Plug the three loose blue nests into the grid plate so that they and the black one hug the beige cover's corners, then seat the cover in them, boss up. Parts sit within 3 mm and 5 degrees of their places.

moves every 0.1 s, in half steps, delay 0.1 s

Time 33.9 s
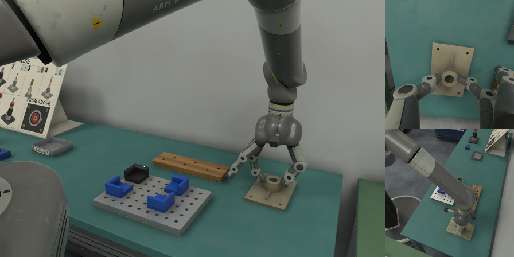C521 R553600431500600500408500540034t500469675i530605671m500527677r470606671e514477357

Rt500513497i500492504m500480494r500494503
R500488500i500495502r500495502
R500474500i500498501r500499500
R496454500500502500500t500515495i500498500m500477492r500499500
R488434499500504500500t500510497m500487495r500498501
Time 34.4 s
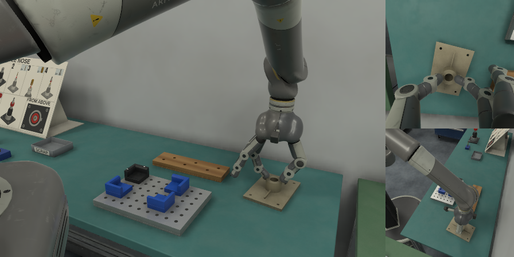C521 R553596431500600500408500540015t500476674i530597676m500515674r470597676e514476357

R463438495500518500500t500509498i500500499m500491498r500499500
R429460494500540500500t500495504i500530481m500510507r500528481e469440491
R403482493498554500500t500496504m500508507
R395494492498558502500t500497504m500506506
R393500490500558502500t500501502m500499502
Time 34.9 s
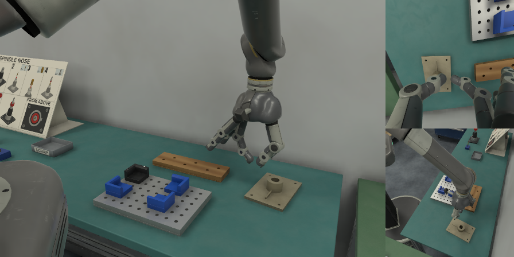C521 R536585430501600500426500567010t500479675i530621661m500513677r470620661e506461354

R395500490500558500500t500504500m500496500
R393498492498558500500t500505500m500494500
R393500490498560502500t500505500m500495500
R395500490500560502500t500505500m500496500
R395498490500558500500t500505500e443470511
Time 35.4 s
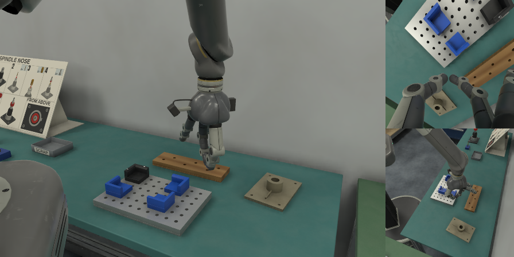C521 R506585427500600500474500597001t500484676i530624658m500508678r470625657e490448358

R393498492500558500500t500505500e441474511
R393500492500558502500t500505500
R401502491498554502500t500508496i500499500m500487494r500498502
R415502494498546500500t500518491i500496503m500472484r500493506
R439508496500534500500t500527485i500493506m500459473
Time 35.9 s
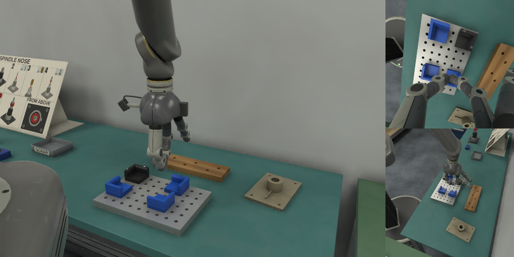C521 R478585424500600500527500596000t500489676i530622659m500507678r470624657e472440361

R466514497500520502500t500527485i500493506m500459472r500492506
R486514497500508502500i500494504r500492506
R496508498t500526485i500494504r500492506
R498502500500500500500r500492505
Ri500493504r500492505
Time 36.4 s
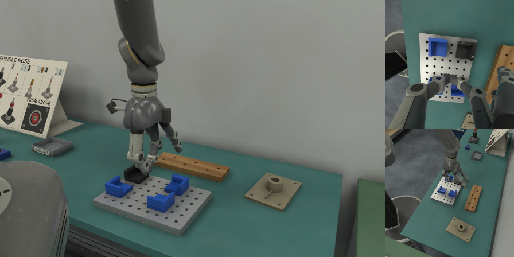C521 R471588423500600500540500592000t500490675i530610668m500506678r470612667e467440363

Ri500493504r500492505
Ri500493504r500492505
Ri500493504r500492505
R510500501500496500500t500521488i500498501m500465477r500496502
R526500502500492500500t500500496i500509494m500492492r500509494
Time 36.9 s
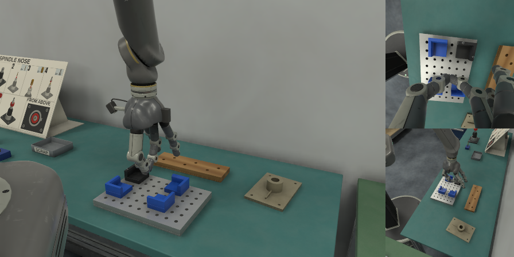C521 R471588424500600500539500592000t500490675i530601674m500506678r470600674e467440364

R549500504500484500500t500480501i500520486m500524500r500516490
R571498506500474500500t500472501i500520486m500534501r500516490
R589498508500468500500i500515489m500535503r500516489
R601500509500464500500t500478501i500508494r500511491
R607500508500462500500r500508493
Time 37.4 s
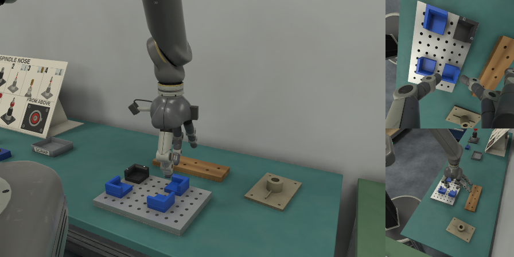C521 R489587425500600500518500598048t500466676i530623659m500537678r470619662e476443362

R607498508500462500500
R605498508500462500500
R605498508500462500500e563536484
R605500510502462500500
R607500508502462500500
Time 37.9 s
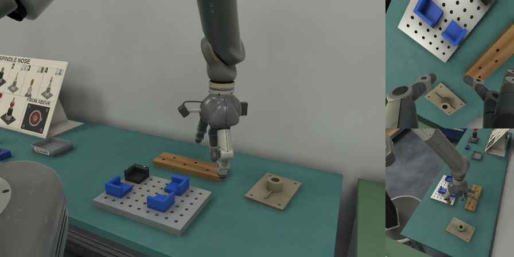C521 R519587428500600499481500598063t500456676i530624658m500542678r470625657e493451359

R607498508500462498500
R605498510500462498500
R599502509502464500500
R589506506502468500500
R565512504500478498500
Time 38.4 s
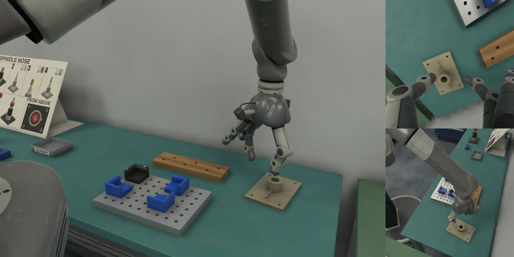C521 R547587430499600500448500585063t500456676i530624658m500542678r470625657e507464357

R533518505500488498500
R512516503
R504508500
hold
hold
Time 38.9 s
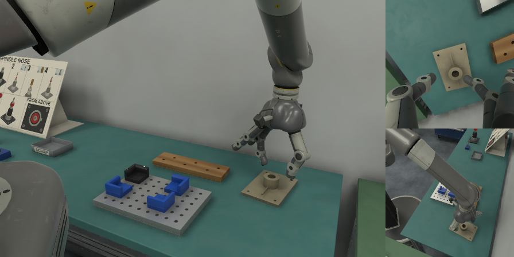C521 R554591431500600500441500581063t500456676i530624658m500542678r470625657e511472358

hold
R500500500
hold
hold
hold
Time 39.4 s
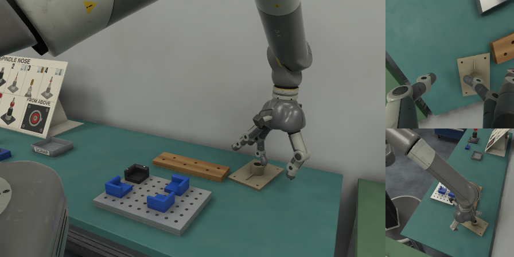C521 R554591431500600500441500581063t500456676i530624658m500542678r470625657e510472358

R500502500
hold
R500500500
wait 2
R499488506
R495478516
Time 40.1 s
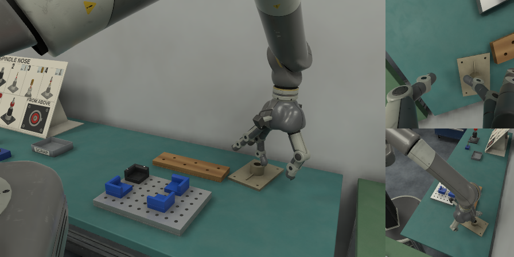C521 R554591431500600500441500581063t500456676i530624658m500542678r470625657e511472358

R484480546
R475488575500498500500
R470500587
R471508583
R481516556
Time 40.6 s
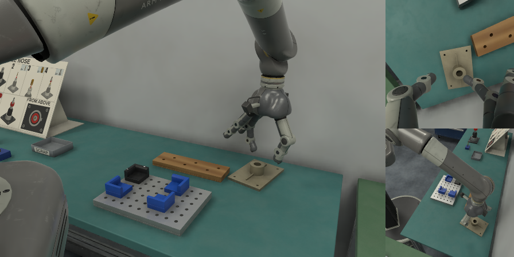C521 R549588448500600499440500580063t500456676i530624658m500542678r470625657e506477367

R490520527
R499514508
hold
R498500500
R498500500
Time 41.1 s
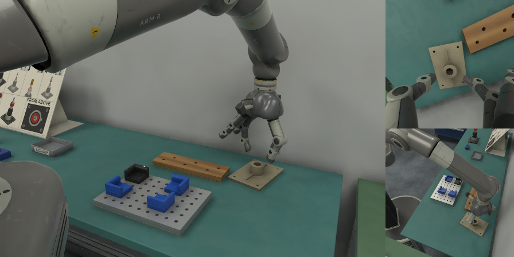C521 R547591453500600500441500580063t500456676i530624658m500543678r470625657e504485373

hold
hold
R500516500
R500530498t500504500m500496500
R500538498t500505500m500495500
R500534500t500505500m500495500
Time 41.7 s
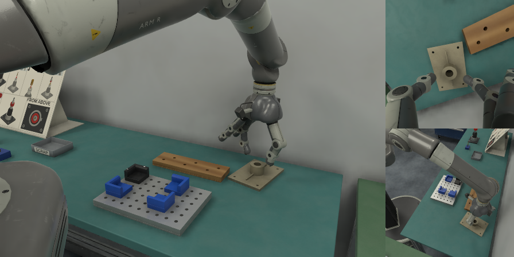C521 R547594453500600500440500580062t500456676i530624658m500542678r470625657e504486373

R498526500t500505500m500495500e508518499
R500514500t500505500m500494500
Rt500505500
Rt500506500m500494500
Rt500506500m500494500
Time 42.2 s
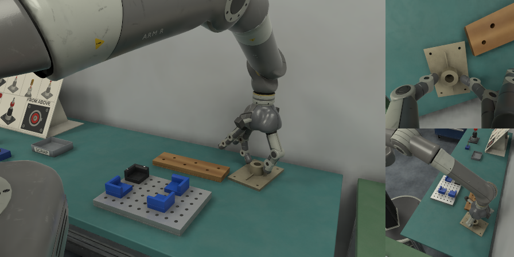C521 R547600453500600500440500580047t500463676i530624658m500534678r470625657e505490373

Rt500506500m500494500
Rt500506500m500494500
Rt500501500m500494500
Rt500511497i500499500m500484495r500497503
Rt500521492i500496503m500468486r500493506
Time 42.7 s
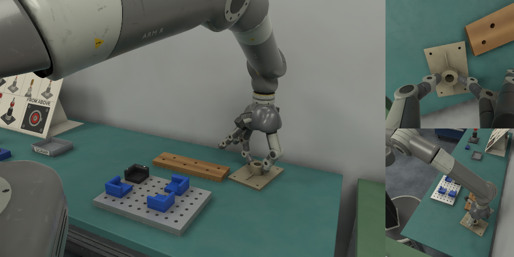C521 R547600453500600500441500580036t500468677i530624658m500528679r470625657e505490373

Rt500531487i500492506m500457477r500493506
Ri500493506m500458479r500492506
R500496500t500530488i500495504m500457479r500492506
R500484500i500497502r500492506
R498466500i500497502r500492505
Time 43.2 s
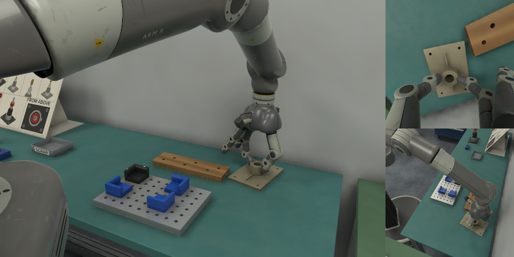C521 R547600453500600500441500580032t500471675i530612668m500526678r470614665e505490373

R494440497500504500500r500492505
R483424493500508500500i500497502r500492505
R454438482500524500500r500492505
R421466467500540500500r500492505
R404486461500548500500
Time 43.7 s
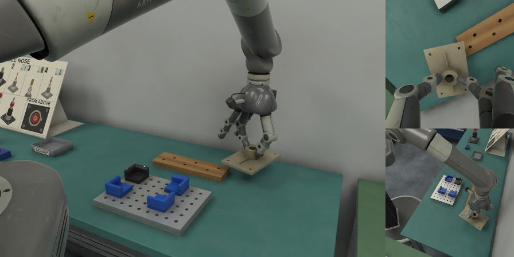C521 R539586451500600500452500588032t500471675i530607671m500526678r470602673e503477370

R400492461498550500500
R400496461498550502500
R402498461500550502500r500501499e459442486
R402496461500550500500e455448488
R402496461498550500500
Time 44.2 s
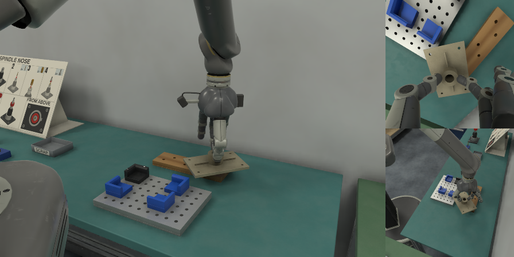C521 R512585440500600501498499600032t500471675i530607671m500526678r470598675e491456365

R400496461498550502500m500457478r500498500
R400496461498550502500
R402496461498550500500r500496501
R402498463500550500500
R413500466500544500500
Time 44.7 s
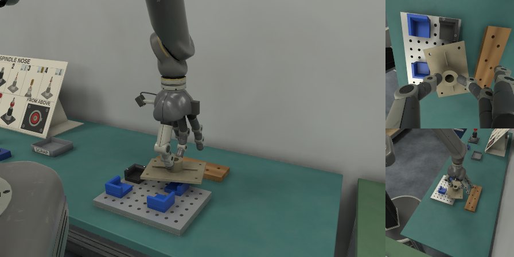C521 R485585429500600500544500590032t500471675i530607671m500526678r470595676e475444363

R431502470498536502500
R456510482498522502500
R479514492500510500500
R492510497500504500500
hold
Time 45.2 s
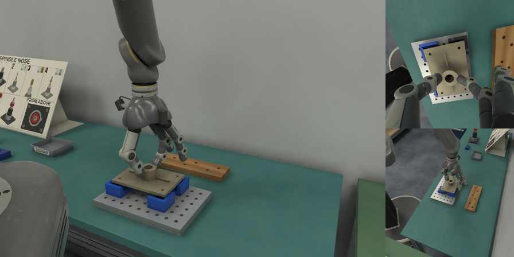C521 R472588423500600500565500576032t500471675i530607671m500526678r470595676e464440364

hold
hold
hold
R498500500500502500500
R496502500500504500500
R498508500
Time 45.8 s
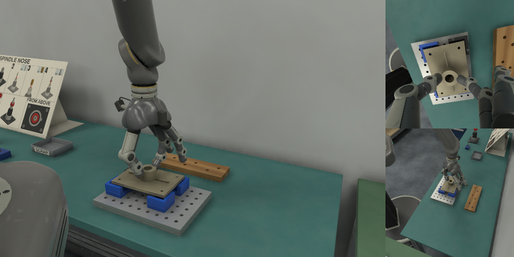C521 R471588423500600500565500576032t500471675i530607671m500526678r470595676e464440364

R500512498
R500514500
R498516500
R496518500
R496524500
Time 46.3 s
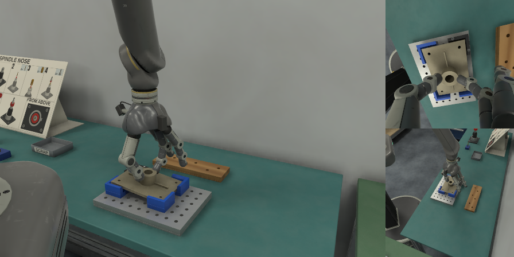C521 R472591423500600500566500575032t500471675i530607671m500526678r470595676e465442366

hold
hold
R500498500
R500486500
R500476500
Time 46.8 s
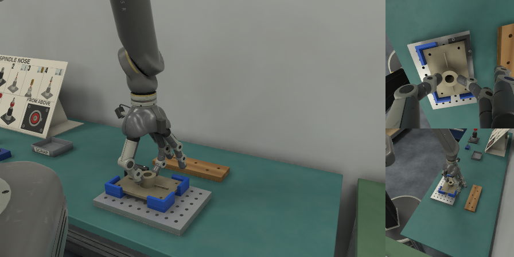C521 R471593423500600500566500575032t500471675i530607671m500526677r470595676e464442367

R500468500
R500478500
hold
hold
R500498500500502500500
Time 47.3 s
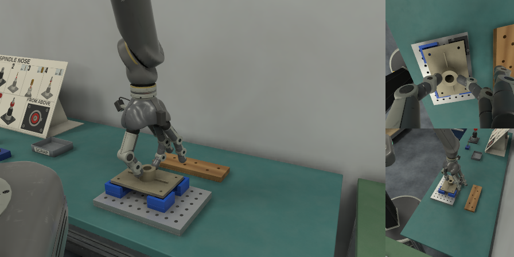C521 R471588423500600500566500575032t500471675i530607671m500526677r470595676e464440364

R500502500
R500508500
R500512500
R500514500
R500516500
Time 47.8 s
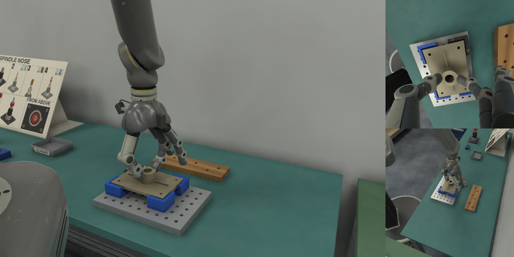C521 R471590423500600500567500575032t500471675i530607671m500526677r470595676e464441366

R500516500e511512509
R500514500
R500512498
hold
hold
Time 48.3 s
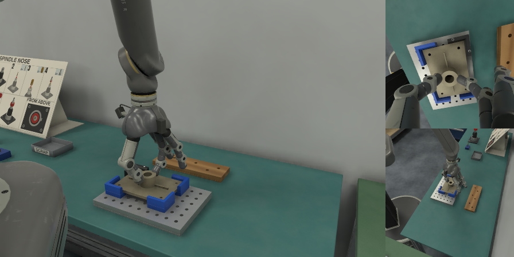C521 R471593423500600500567499574032t500471675i530607671m500526677r470595676e465443367

R500500500
R500486500
R500476500
R500470498
R500480498
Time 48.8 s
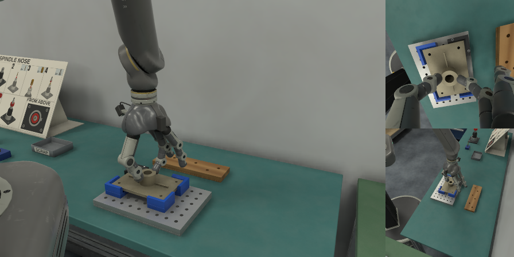C521 R471591423500600500567500574032t500471675i530607671m500526677r470595676e465441365

R500490500
hold
hold
R500498500
hold
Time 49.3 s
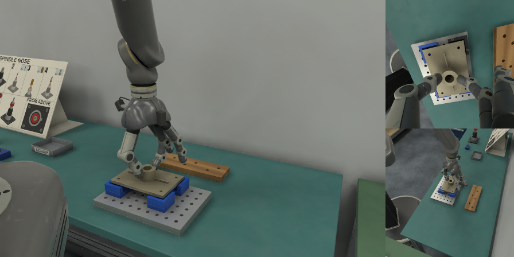C521 R471588423500600500567500575032t500471675i530607671m500526677r470595676e465440364

hold
R500498500500502500500
R500502500
R500508500
R500512500
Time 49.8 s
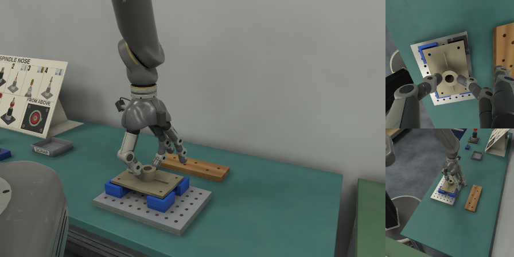C521 R471589423500600500567500574032t500471675i530607671m500526677r470595676e465440365

R500514498
R500516498
R500516500
R500514500
R500512500
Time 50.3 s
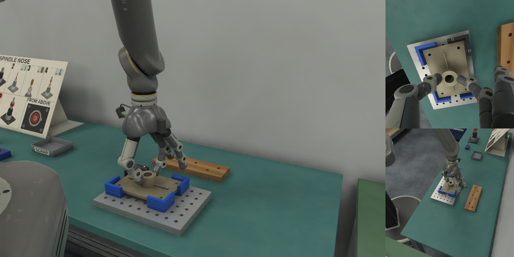C521 R471593423500600500567500574032t500471675i530607671m500526677r470595676e465443367

R500512500
hold
hold
R500500500
R500486500
R500476500
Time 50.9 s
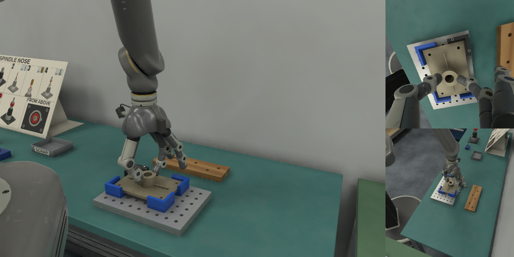C521 R471593423500600500567500574032t500471675i530607671m500526677r470595676e465442367

R500470498
R500478498
hold
hold
hold
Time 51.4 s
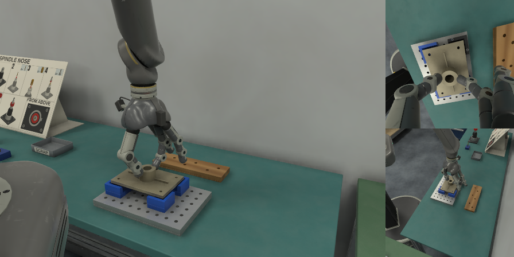C521 R471588423500600500567500574032t500471675i530607671m500526677r470595676e464440364

R500498502
R500502502500502500500
R500508500
R500514500
R500516500
R498516500
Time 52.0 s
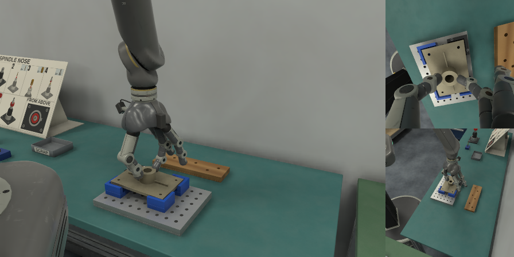C521 R471590423500600500568500573032t500471675i530607671m500526677r470595676e464441366

R498518502
R498524502
hold
hold
R498510500
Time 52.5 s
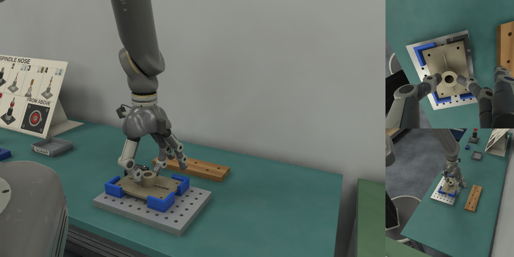C521 R471593424500600500568500573032t500470675i530607671m500525677r470595676e465443367

hold
R498508500
R500496500
R500484500
R500474500
R500470498
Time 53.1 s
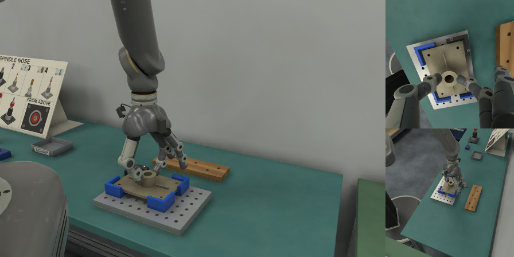C521 R471592424500600500568500573032t500470675i530607671m500525677r470595676e464442367

R500480498
hold
R500496502
hold
hold
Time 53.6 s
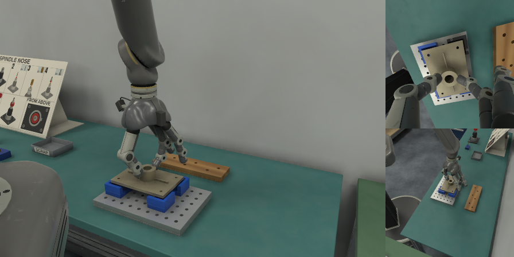C521 R471588423500600500568500573032t500470675i530607671m500525677r470595676e464440364

hold
R500500500
R500502500500502500500
R500508500
R500514500
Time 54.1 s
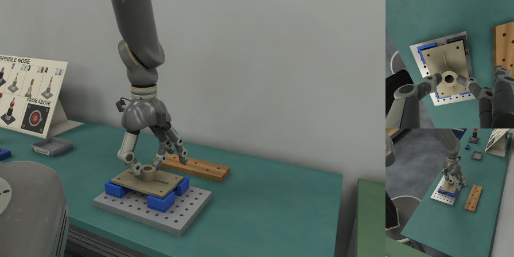C521 R471589424500600500569500573032t500470675i530607671m500525677r470595676e464440365

R500516500
R500514500
R500508500
hold
hold
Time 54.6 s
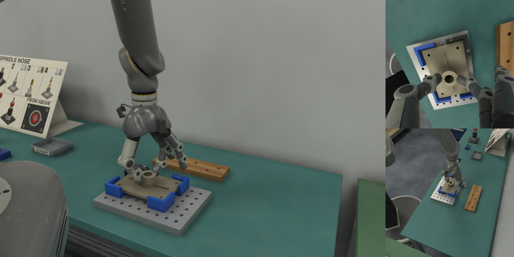C521 R471593424500600500569500573032t500470675i530607671m500525677r470595676e464443367

Rt500516495m500477492
Rt500499500m500499500
Rt500498500m500501500
R500498500t500498500m500502500
Rt500497500m500503500
Rt500493500i500505497m500509500r500509496
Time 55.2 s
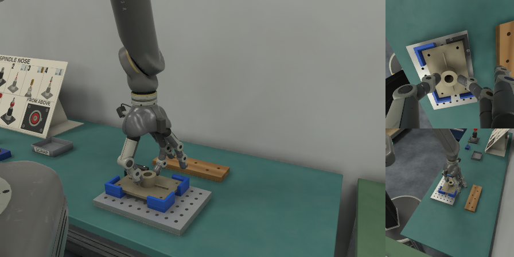C521 R471593424500600500569500573037t500467676i530607671m500527678r470595676e464442367

Rt500486499i500510493m500515500r500516492
Rt500490500i500513490m500513500r500521488
Ri500512491m500508500r500519488
Ri500509492r500514489
R500484498i500508493r500509493
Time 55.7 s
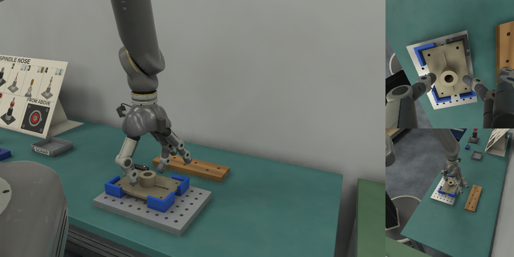C521 R471592424500600500569500573062t500456676i530617664m500542678r470615665e464442367

R500464498r500504496
R500436500r500505496
R498416500e493458450
R498420500r500504496
R500442500r500501498
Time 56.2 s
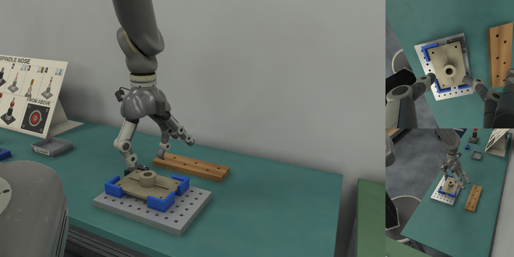C521 R471580424500600500569500573063t500456676i530624657m500542678r470623658e463435359

R500468502
R500488502
Rr500501500
Rr500500501
Rr500500501
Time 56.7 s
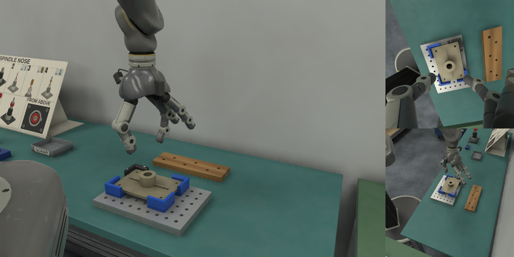C521 R471571424500600500569500573063t500456676i530624657m500542678r470625656e461432354

hold
hold
hold
Rr500501499
hold
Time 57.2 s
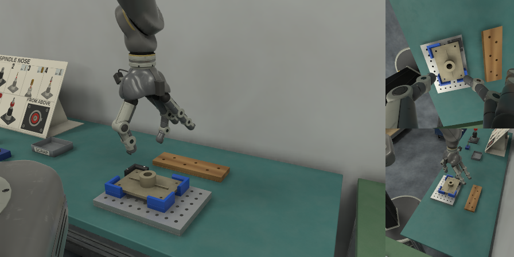C521 R471571424500600500569500573063t500456676i530625657m500542678r470624658e461432355

hold
hold
hold
hold
hold
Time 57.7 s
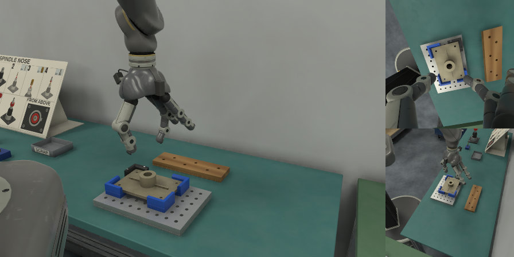C521 R471571424500600500569500573063t500456676i530625657m500542678r470623658e461432355

done
